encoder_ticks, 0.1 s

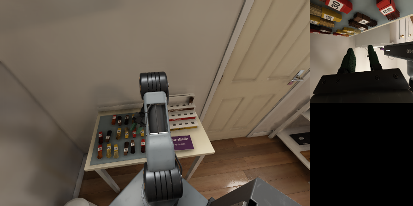R joints 41 45 107 36 73 11, 381 -142 115, -4 78 -62, -98 -16 -13, 32. Torso joints 592. Base. Head -48 44. Camera -5 106 783, 48 -53 -70, -74 -67 0
2517,2562,3260,2455,2883,2177,32,592,0,0,2048,1503,2552

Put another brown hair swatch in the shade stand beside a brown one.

2400,2579,3248,2349,2863,2179,32,592,0,0,2048,1503,2552
